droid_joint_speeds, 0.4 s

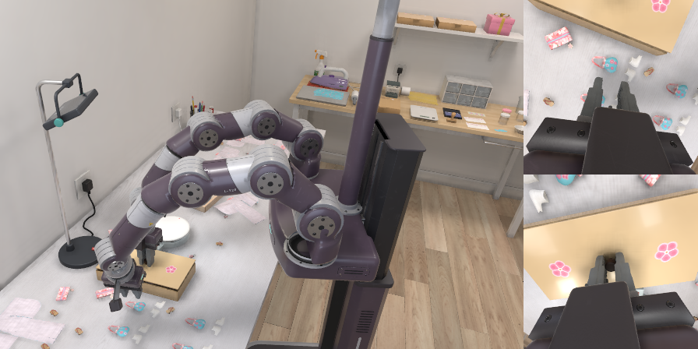R joints -19 61 24 60 0 35 -55, 519 -30 65, 0 0 -100, 96 -27 0, 17. L joints 4 49 40 56 32 44 -125, 517 139 104, -4 -37 -93, -99 10 0, 26. Torso joints 755. Base. Camera 233 968 986, -4 -86 -51, -100 1 7

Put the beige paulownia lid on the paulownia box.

[0.00, 0.02, 0.00, -0.01, 0.00, 0.00, 0.00, 0.92, 0.00, 0.00, 0.00, 0.00, 0.00, 0.00, 0.00, 0.73, 0.000, 0.000, 0.000, 0.000]
